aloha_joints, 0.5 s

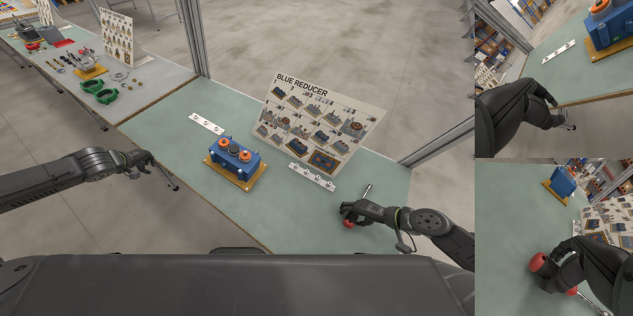R joints 113 122 -145 114 98 -39 -61, 265 -408 879, 0 0 -100, 74 68 0, 44, tips 12 11 105, 20 67 106, 6 67 105, -8 34 55, -18 33 50. L joints 43 87 -69 126 42 -42 50, 421 323 963, 0 0 -100, -99 17 0, 10, tips 13 -24 105, 13 -56 106, 5 -37 62, -9 -34 55, -18 -33 50. Torso joints 813. Base. Head 0 56. Camera 122 0 1471, 56 0 -83, 0 -100 0
[0.742, 1.511, -1.209, 2.207, 0.734, -0.734, 0.871, 0.12, 0.013, -0.024, 0.105, 0.013, -0.056, 0.106, 0.005, -0.037, 0.062, -0.009, -0.034, 0.055, -0.018, -0.033, 0.050, 1.967, 2.123, -2.533, 1.997, 1.709, -0.684, -1.057, 0.54, 0.012, 0.011, 0.105, 0.020, 0.067, 0.106, 0.006, 0.067, 0.105, -0.008, 0.034, 0.055, -0.018, 0.033, 0.050, 0.813, 0.000, 0.000, 0.000, 0.000, 0.976]

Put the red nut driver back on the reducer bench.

[0.742, 1.511, -1.210, 2.207, 0.733, -0.733, 0.872, 0.12, 0.013, -0.023, 0.105, 0.013, -0.055, 0.106, 0.005, -0.036, 0.062, -0.009, -0.034, 0.055, -0.018, -0.033, 0.050, 1.912, 2.150, -2.409, 2.061, 1.702, -0.750, -1.007, 0.54, 0.012, 0.011, 0.105, 0.020, 0.067, 0.106, 0.006, 0.068, 0.105, -0.008, 0.034, 0.055, -0.018, 0.033, 0.049, 0.813, 0.000, 0.000, 0.000, -0.002, 0.976]
